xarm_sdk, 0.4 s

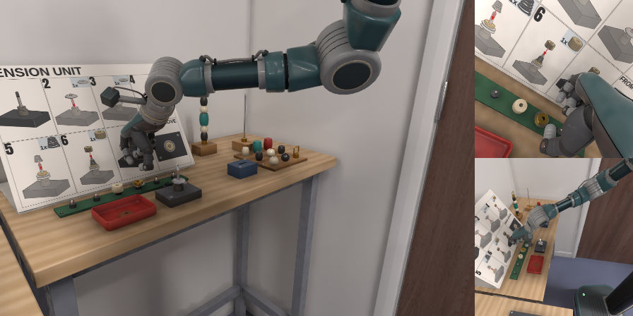R 586 -171 902, -1 4 -100, 98 -19 -1, 23, tips 16 21 106, 16 73 108, 6 44 74, -10 40 66, -22 39 59. Base. Camera 26 254 1154, 54 -78 -31, -82 -57 2
arm.set_servo_cartesian([586.3, -171.0, 902.0, -179.2, -2.3, 78.7])
arm.set_gripper_position(203)
arm.move_thumb(16.2, 20.5, 106.4)
arm.move_index(16.5, 73.3, 107.6)
arm.move_middle(6.5, 43.7, 74.3)
arm.move_ring(-9.6, 39.8, 66.4)
arm.move_little(-21.6, 39.3, 59.2)
base.move(0.0, 0.0, 0.0)

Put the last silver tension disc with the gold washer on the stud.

arm.set_servo_cartesian([586.6, -171.3, 872.8, -179.5, -2.3, 78.7])
arm.set_gripper_position(205)
arm.move_thumb(16.8, 21.0, 106.3)
arm.move_index(16.4, 73.4, 107.6)
arm.move_middle(6.5, 43.7, 74.4)
arm.move_ring(-9.6, 39.7, 66.5)
arm.move_little(-21.5, 39.3, 59.2)
base.move(-0.1, 0.0, 0.0)
